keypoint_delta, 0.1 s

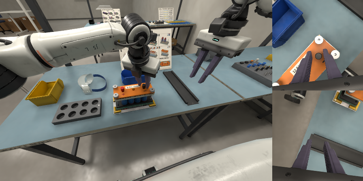R 267 240 319, 0 100 0, -44 0 90, 33. L 39 300 341, 16 94 31, 89 0 -46, 31. Base. Camera 426, 0 71 70, 100 0 0

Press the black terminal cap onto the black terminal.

R500500500 L501493500495499503503499499 B500500500
